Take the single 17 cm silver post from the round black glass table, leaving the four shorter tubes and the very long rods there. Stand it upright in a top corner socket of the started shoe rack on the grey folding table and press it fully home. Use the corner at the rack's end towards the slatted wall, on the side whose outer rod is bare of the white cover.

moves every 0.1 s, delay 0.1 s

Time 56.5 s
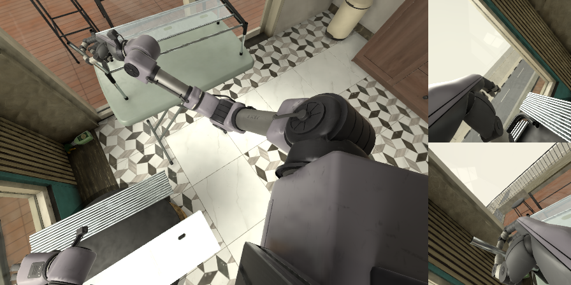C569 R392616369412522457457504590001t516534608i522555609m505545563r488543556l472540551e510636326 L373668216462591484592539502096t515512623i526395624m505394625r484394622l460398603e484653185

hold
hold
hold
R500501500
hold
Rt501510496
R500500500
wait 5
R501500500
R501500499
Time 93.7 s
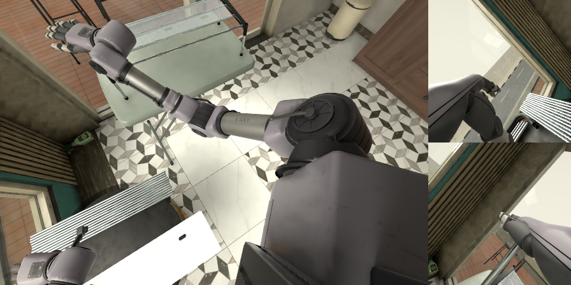C569 R391619373454585525420448531029t555604574i530643597m505654602r480645597l456622585e494630318 L373668216462591484592539502096t515512623i526395624m505394625r484394622l460398603e484653184

R501519500
hold
R501519501
R500518501
hold
R501518501
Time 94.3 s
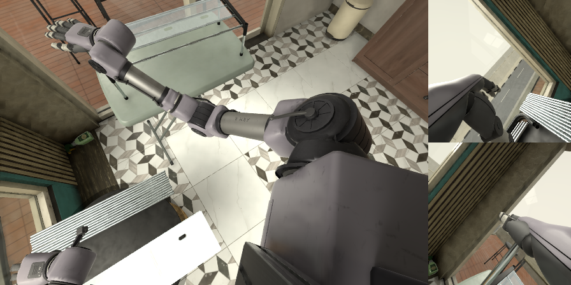C569 R391619374454585525420448531030t555604574i530643597m505654602r480645597l456622585e493630319 L373667216462591484592539502096t515512623i526395624m505394625r484394622l460398603e484653184

R501519501
R501519501
R501519501
R501519501
R500520501
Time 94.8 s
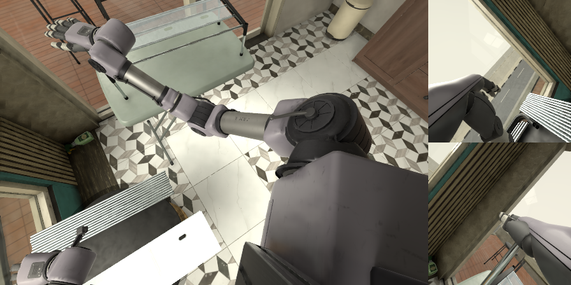C569 R390619375454585525420448531030t555604574i530643597m505654602r480645597l456622585e493629319 L373667216462591484592539502096t515512623i526395624m505394625r484394622l460398603e484653184

R500519501
R501519501
hold
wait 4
R501519500
R501519501
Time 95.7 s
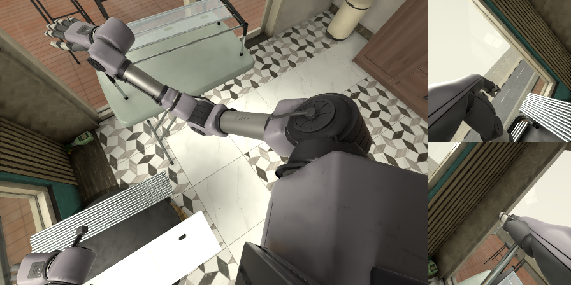C569 R390619375454585524420448531030t555604574i530643597m505654602r480645597l456622585e493628319 L373667216462591484592539502096t515512623i526395624m505394625r484394622l460398603e484653184

R501519502
R500519502
R500519503
R500519503
R500516502
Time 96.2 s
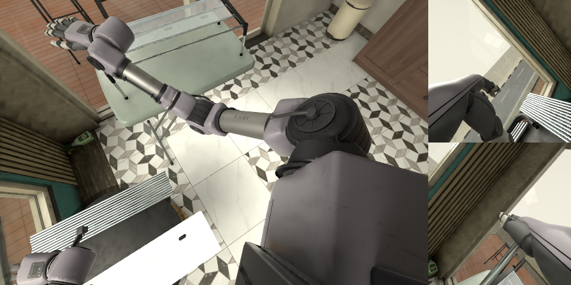C569 R389619377454586524420449531030t555604574i530643597m505654602r480645597l456622585e492628320 L373667216462591484592539502096t515512623i526395624m505394625r484394622l460398603e484653184

R500515502
R499514502
R499514502
R500515502
R500516501
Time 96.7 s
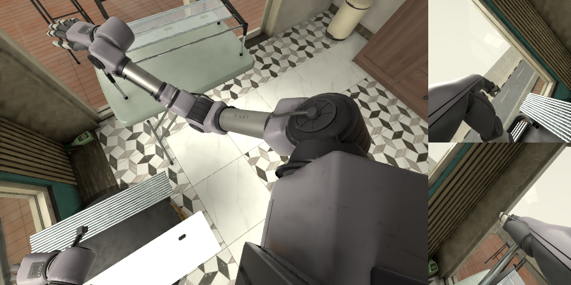C569 R388621379454586523420449531030t555604574i530643597m505654602r480645597l456622585e492627321 L373667216462591484592539502096t515512623i526395624m505394625r484394622l460398603e484653184

R500515501
R500515501
R501515500
R501515500
R501516499
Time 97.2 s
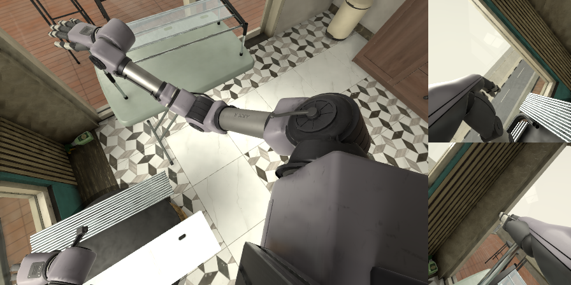C569 R388623380454586524420449531030t555604574i530643597m505654602r480645597l456622585e492626321 L373667216462591484592539502096t515512623i526395624m505394625r484394622l460398603e484653184

R501517499
R502518499
hold
R502519498
hold
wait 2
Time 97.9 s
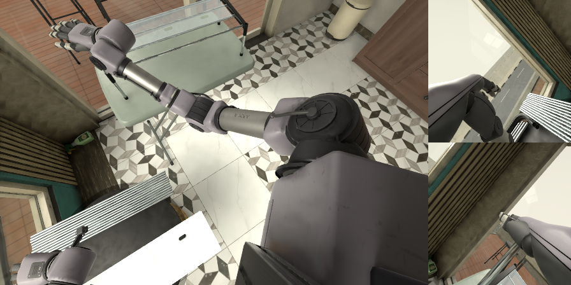C569 R388624380454586524420448531030t555604574i530643597m505654602r480645597l456622585e492627321 L372667216462591484592539502096t515512623i526395624m505394625r484394622l460398603e484653184

R502520498
R502521498
R503523498
R503524498
R503525497
R503526497
R503527497
hold
hold
R503528497
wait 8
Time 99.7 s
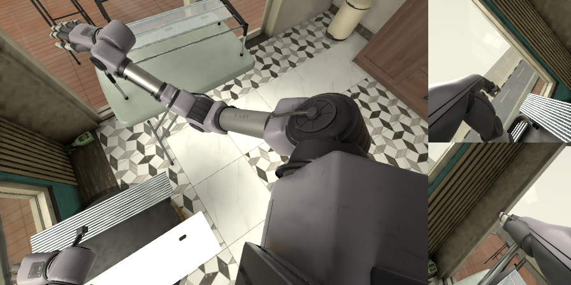C569 R388624380454586524420448531030t555604574i530643597m505654602r480645597l456622585e492627321 L372667216461591484592539502096t515512623i526395624m505394625r484394622l460398603e485653184

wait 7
R503512496
R503519496
R502518497
R502513498
R503506497
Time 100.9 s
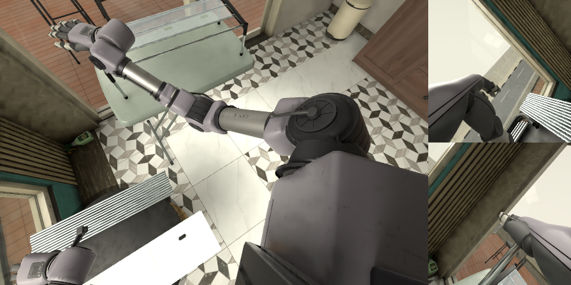C569 R388623380455586523420449531030t555604574i530643597m505654602r480645597l456622585e492626321 L372667216461591484592539502096t515512623i526395624m505394625r484394622l460398603e484653184

R503499497499500499500
R503492498498500496500
R503486500497500495500
R503481500496500493500
R504480500495500490500
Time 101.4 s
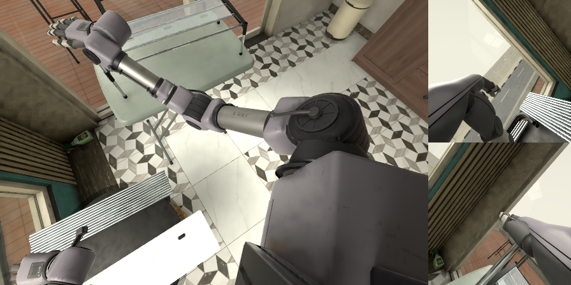C569 R389620379460589521417455533030t555604574i530643597m505654602r480645597l456622585e489623322 L373667216462591484592539502096t515512623i526395624m505394625r484394622l460398603e484653185

R505481499494500489500
R505482499494500488500
R506483499494500487500
R506484499494500487500
R505487498494500488500
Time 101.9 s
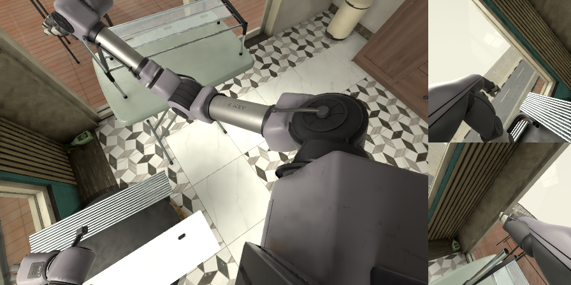C569 R393610379481598510409479537030t555604574i530643597m505654602r480645597l456622585e480607325 L373667216462591484592539502096t515512623i526395624m505394625r484394622l460398603e484653185

R505489498494501489500
R504491499495501491500
R503492499496500493500
R502494499498500495500
R501496499499500497500
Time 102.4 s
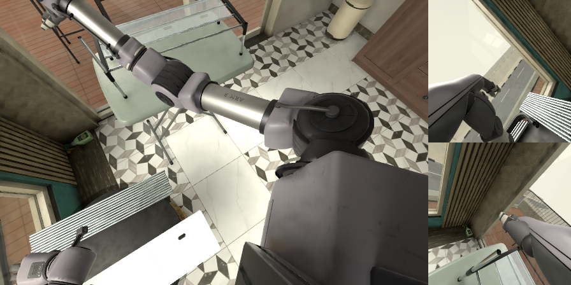C569 R396605378498600500408498538030t555604574i530643597m505654602r480645597l456622585e475595325 L373667216462591484592539502096t515512623i526395624m505394625r484394622l460398603e484653185

R501499500499500498500
hold
hold
hold
Rt502497501i500498503m500496504r501494506l500498502
Rt501497501m500494506
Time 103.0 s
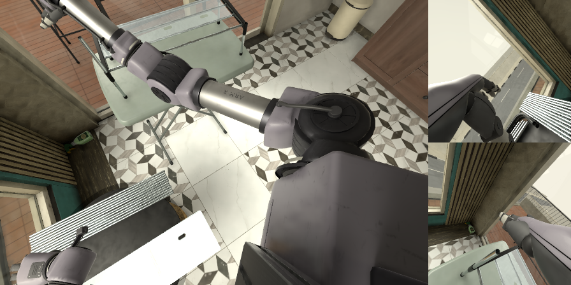C569 R396604377500600500408501538030t555604574i530643597m505653602r480645597l456622585e474593325 L373668216462591484592539502096t515512623i526395624m505394625r484394622l460398603e484653185

Rt506496502m500494506r501494506l500498502
Rt517490503i500498503m500494506r501494505l500498502
Rt516490503i500498503m500493506r501494505l501495505
Rt515489503m500493506r501494505
Rt514488503i500496504m500493505r501493505l501495504
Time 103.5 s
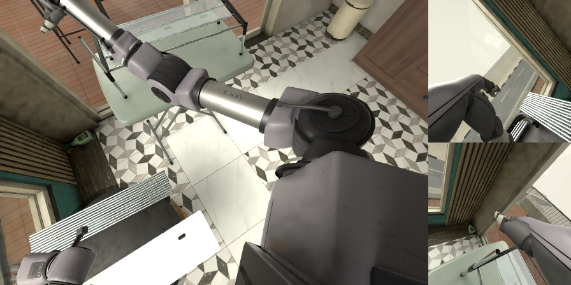C569 R396604378500600500408500538033t571593578i530639602m505643612r481634607l457617590e474593326 L373668216462591484592539502096t515512623i526395624m505394625r484394622l460398603e484653185

Rt513486504m500493505r501493505l501495504
Rt512485503m500493505r501493505l501495504
Rt507489504i500498502m500493505r501493504l501495504
Rt503492504i500498502m500493504r501493504l501495504
Rt503492504i500498502m500492504r501493504l501494504
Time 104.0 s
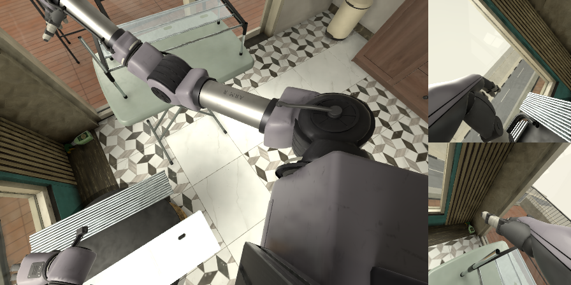C569 R396604378500600500408500538044t587575583i529636605m505633619r482625614l458610596e474593326 L373668216462591484592539502096t515512623i526395624m505394625r484394622l460398603e484653185

Rt503492503i500498502m500494503r501494503l501495503
Rt502485509i499495505m500495503r501494502
Rt491466523i498487510m500493503r502475505l502493503
Rt466445534i498481512m500488502r505443493l508462503
Rt435440530i498479512m500486501r506430464l512441485
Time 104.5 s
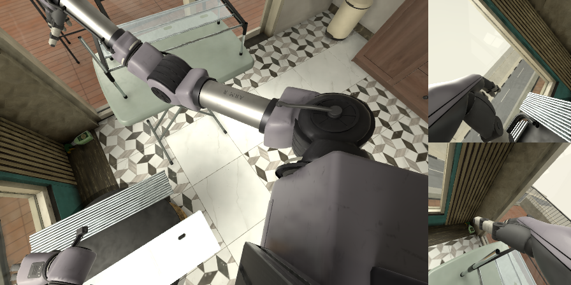C569 R396604378500600500408500538061t586547601i528626614m505622625r484603621l461600602e474593326 L373668216462591484592539502096t515512623i526395624m505394625r484394622l460398603e484653185

Rt436452515i498483508r503449446l511444463
Rt458472502m500493500r501480456l505470458
Rt484487497
Rt494495499m500497500
Rt497498499r500500498l500500497
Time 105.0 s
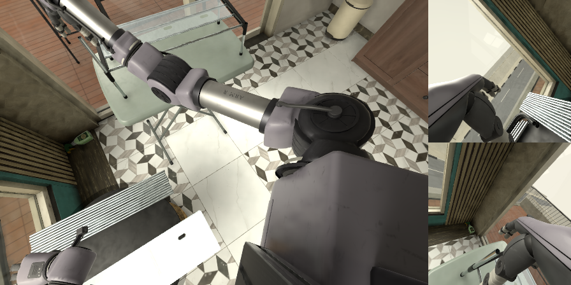C569 R396604378500600500408500538096t518490624i526606624m505607626r489540568l473537563e474593325 L373668216462591484592539502096t515512623i526395624m505394625r484394622l460398603e484653185

hold
Rt499502501i499493502m500498500
R500501500t499505502i499490502m500495500
R499501500t500507501
R499502500m500496500
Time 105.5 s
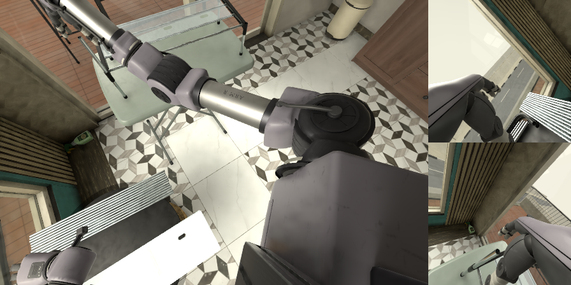C569 R396605378500600500408500538095t515491624i525598626m505603626r489540566l473537560e474593325 L373668216462591484592539502096t515512623i526395624m505394625r484394622l460398603e484653185

R498503500t500505501i500497500m500496500
R498504501m500496500
R498505501t500502500i500497499m500496499
R498505501i500497500m500495500
R498505501i500497500m500495500
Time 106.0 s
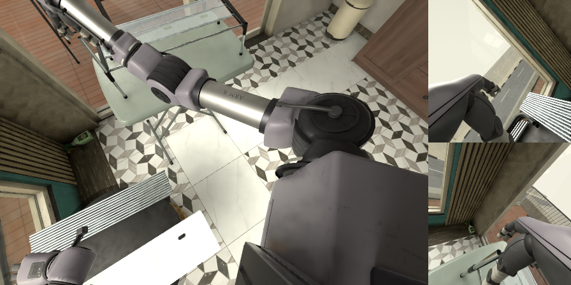C569 R395606378500600500408500538083t515497625i525593626m505598625r489540566l473537560e474593325 L373668216462591484592539502096t515512623i526395624m505394625r484394622l460398603e484653185

R498504501t500501499i500495500m500494500
R499503501t500504500m500495500
R499503500t500505500i500496500m500495500
Rt500505500i500495500m500495500
Rt500505500m500495500
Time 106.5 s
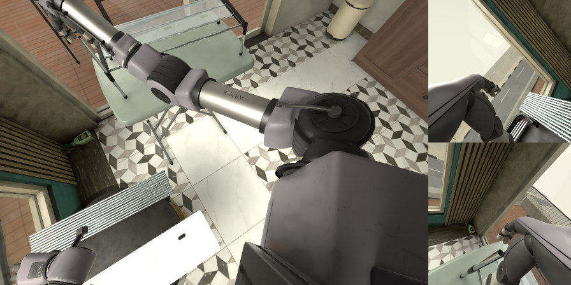C569 R394608378500600500408500538073t515500624i524587625m505590625r489540566l473537560e474593325 L373668216462591484592539502096t515512623i526395624m505394625r484394622l460398603e484653185

Rt500505500i500496500m500495500
Rt500505500i500495500m500495500
Rt500505500i500495500m500495500
Rt500505500i500495500m500495500
Rt500505500i500495500m500495500
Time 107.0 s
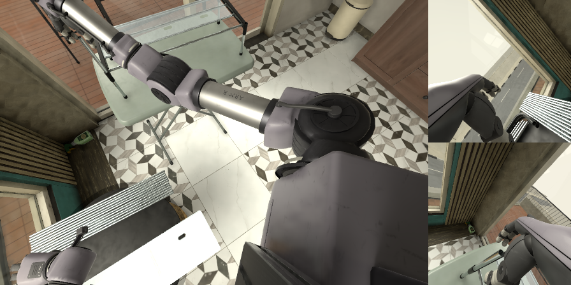C569 R394608378500600500408500538058t515508624i523580626m505582625r489540566l473537560e474593325 L373668216462591484592539502096t515512623i526395624m505394625r484394622l460398603e484653185

Rt499505500i500495500m500495500
Rt499505500i500495500m500495500
Rt500505500i499495500m500495500
Rt500504500i499494500m500495500
Rt500505500i499494500m500495500
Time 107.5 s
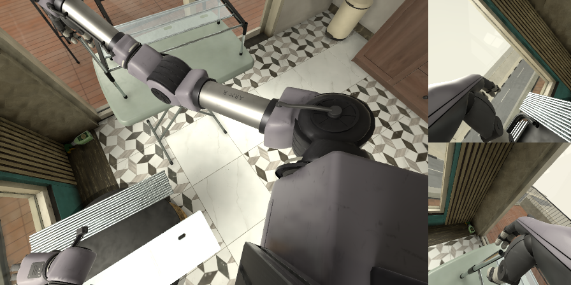C569 R394608378500600500408500538043t515515624i523573626m505574625r489540566l473537560e474593325 L373668216462591484592539502096t515512623i526395624m505394625r484394622l460398603e484653185

Rt500505500i499494500m500495500
Rt500505500i499494500m500495500
Rt500505500i499494500m500495500
Rt500505500i499494500m500495500
Rt500505500i499494500m500495500
